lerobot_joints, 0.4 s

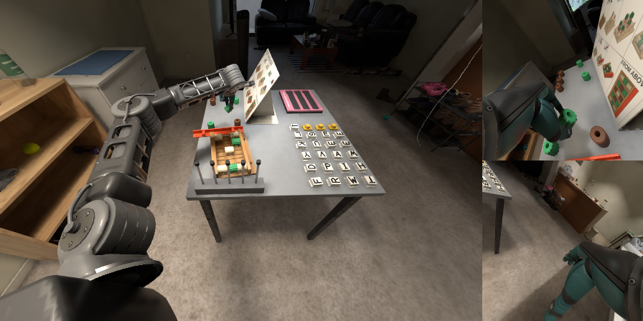R joints 22 114 -14 132 89 -52 43, 433 -365 162, 0 0 -100, 100 0 0, 96, tips 15 -12 123, 21 106 124, 4 106 125, -13 107 122. L joints 112 82 -109 75 50 -85 81, 479 766 121, 2 10 -99, -5 -99 -10, 17, tips 15 -25 124, 15 -69 125, 6 -45 63, -10 -43 55. Torso joints 222. Base. Head 63 49. Camera 195 70 554, 30 59 -75, 89 -45 0
{"right_j1.pos": 22.3, "right_j2.pos": 114.2, "right_j3.pos": -14.3, "right_j4.pos": 132.4, "right_j5.pos": 88.7, "right_j6.pos": -52.5, "right_j7.pos": 42.9, "right_grip.pos": 100, "right_thumb_x.pos": 14.9, "right_thumb_y.pos": -12.0, "right_thumb_z.pos": 123.1, "right_index_x.pos": 21.1, "right_index_y.pos": 105.6, "right_index_z.pos": 124.2, "right_middle_x.pos": 3.9, "right_middle_y.pos": 106.2, "right_middle_z.pos": 125.3, "right_ring_x.pos": -12.5, "right_ring_y.pos": 106.7, "right_ring_z.pos": 121.6, "left_j1.pos": 111.6, "left_j2.pos": 82.3, "left_j3.pos": -108.8, "left_j4.pos": 75.0, "left_j5.pos": 50.1, "left_j6.pos": -84.5, "left_j7.pos": 80.6, "left_grip.pos": 18, "left_thumb_x.pos": 15.0, "left_thumb_y.pos": -24.9, "left_thumb_z.pos": 124.2, "left_index_x.pos": 14.7, "left_index_y.pos": -68.6, "left_index_z.pos": 125.4, "left_middle_x.pos": 6.3, "left_middle_y.pos": -45.1, "left_middle_z.pos": 63.0, "left_ring_x.pos": -9.9, "left_ring_y.pos": -42.8, "left_ring_z.pos": 55.3, "t1.pos": 222.5, "forward.pos": 0.0, "left.pos": 0.0, "turn_left.pos": 0.0, "pan.pos": 63.0, "tilt.pos": 48.7}

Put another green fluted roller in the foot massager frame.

{"right_j1.pos": 22.3, "right_j2.pos": 114.2, "right_j3.pos": -14.2, "right_j4.pos": 132.4, "right_j5.pos": 88.7, "right_j6.pos": -52.4, "right_j7.pos": 42.9, "right_grip.pos": 100, "right_thumb_x.pos": 14.9, "right_thumb_y.pos": -11.9, "right_thumb_z.pos": 123.1, "right_index_x.pos": 21.1, "right_index_y.pos": 105.6, "right_index_z.pos": 124.2, "right_middle_x.pos": 3.9, "right_middle_y.pos": 106.2, "right_middle_z.pos": 125.3, "right_ring_x.pos": -12.6, "right_ring_y.pos": 106.7, "right_ring_z.pos": 121.6, "left_j1.pos": 111.4, "left_j2.pos": 79.1, "left_j3.pos": -108.9, "left_j4.pos": 76.5, "left_j5.pos": 50.6, "left_j6.pos": -95.8, "left_j7.pos": 69.3, "left_grip.pos": 1, "left_thumb_x.pos": 15.0, "left_thumb_y.pos": -38.9, "left_thumb_z.pos": 120.2, "left_index_x.pos": 16.7, "left_index_y.pos": -54.8, "left_index_z.pos": 122.1, "left_middle_x.pos": 6.3, "left_middle_y.pos": -44.4, "left_middle_z.pos": 62.7, "left_ring_x.pos": -9.9, "left_ring_y.pos": -42.0, "left_ring_z.pos": 55.8, "t1.pos": 222.5, "forward.pos": 0.0, "left.pos": 0.0, "turn_left.pos": 0.0, "pan.pos": 62.9, "tilt.pos": 48.7}
